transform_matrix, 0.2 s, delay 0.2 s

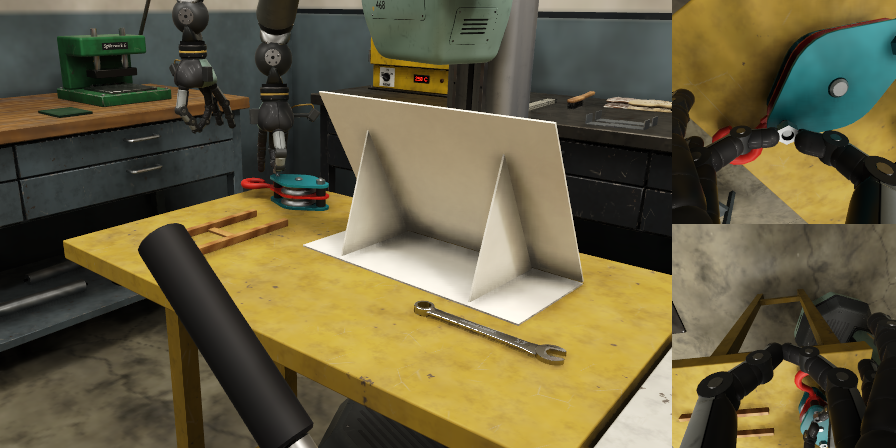R 461 -298 1003, 0 0 -100, -94 -33 0, 0, tips 0 -8 144, 23 78 145, 0 3 146, -23 77 145. L 345 -122 924, 4 11 -99, 23 97 11, 11, tips 0 18 128, 23 -82 143, 0 -11 131, -23 -82 143. Base. Camera 864 1139 1263, -44 -84 -32, -89 46 0
right matrix: 0.330 -0.944 -0.005 0.461 -0.944 -0.330 0.000 -0.298 -0.001 0.005 -1.000 1.003; gripper: 0.000; thumb: 0.000 -0.008 0.144; index: 0.023 0.078 0.145; middle: 0.000 0.003 0.146; ring: -0.023 0.077 0.145
left matrix: -0.972 0.233 0.036 0.345 0.235 0.966 0.107 -0.122 -0.010 0.113 -0.994 0.924; gripper: 0.011; thumb: 0.000 0.018 0.128; index: 0.023 -0.082 0.143; middle: 0.000 -0.011 0.131; ring: -0.023 -0.082 0.143
base: 0.000 0.000 0.000

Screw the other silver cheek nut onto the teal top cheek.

right matrix: 0.330 -0.944 -0.005 0.461 -0.944 -0.330 -0.001 -0.298 -0.001 0.005 -1.000 1.003; thumb: 0.000 0.009 0.135; middle: 0.000 -0.024 0.129; ring: -0.023 0.077 0.146
left matrix: -0.861 0.505 0.061 0.344 0.508 0.856 0.090 -0.122 -0.007 0.108 -0.994 0.923; gripper: 0.000; thumb: 0.000 0.014 0.126; middle: 0.000 -0.005 0.127; ring: -0.023 -0.083 0.143
